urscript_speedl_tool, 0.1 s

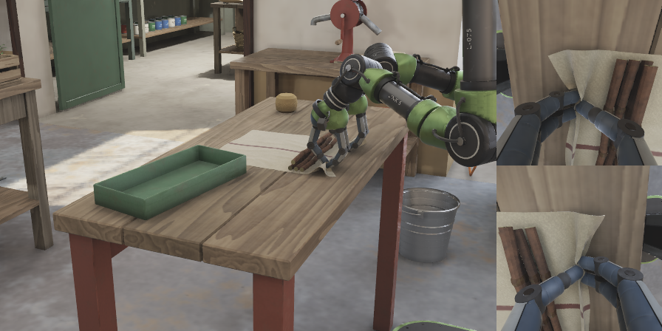R 257 496 1587, -1 100 1, 90 1 -43, 0, tips 0 -4 142, 12 8 144, -12 8 144. L 188 496 1454, -1 100 0, -90 -1 44, 0, tips 0 4 142, 12 -8 144, -12 -8 144. Base. Camera 511, 0 33 94, 100 1 0

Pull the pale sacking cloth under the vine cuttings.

speedl(in_tool([-0.001, -0.036, -0.064, -0.29, -0.05, 0.00]), a=5) # right
rq_move(255) # right
set_thumb([0.000, 0.000, 0.000]) # right
set_index([0.000, 0.000, 0.000]) # right
set_middle([0.000, -0.011, -0.004]) # right
speedl(in_tool([0.002, 0.021, -0.053, 0.31, -0.05, -0.07]), a=5) # left
rq_move(255) # left
set_thumb([0.000, 0.000, 0.000]) # left
set_index([0.000, 0.000, 0.000]) # left
set_middle([0.000, 0.000, 0.000]) # left
set_base([0.000, 0.000, 0.00])
